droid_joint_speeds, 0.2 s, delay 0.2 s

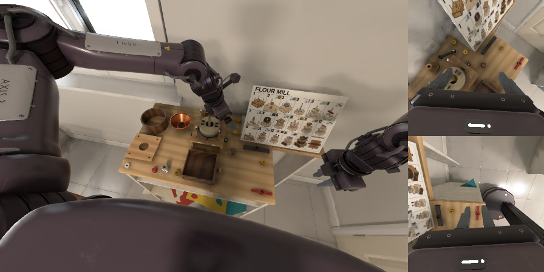R joints 123 78 -132 123 -79 1 34, 365 -341 212, 0 0 -100, -99 -17 0, 26. L joints 108 32 -111 104 -49 4 -72, 529 13 271, 25 -37 -89, -83 -55 -1, 110. Torso joints 870. Base. Head 12 56. Camera 125 13 719, 54 12 -83, 22 -98 0

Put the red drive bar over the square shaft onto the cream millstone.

[0.00, 0.00, 0.00, 0.00, 0.00, 0.00, 0.00, 0.77, -0.29, -0.36, -0.06, 0.01, 0.23, -0.24, -0.18, 0.45, 0.000, 0.000, 0.000, 0.00, 0.00, 0.00]
